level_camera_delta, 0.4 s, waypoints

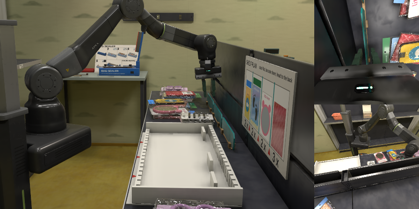R 232 282 1497, 10 99 0, -99 10 2, 26. Base. Camera 342, 0 22 98, 100 0 0

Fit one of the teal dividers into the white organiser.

R502520498 B500500500
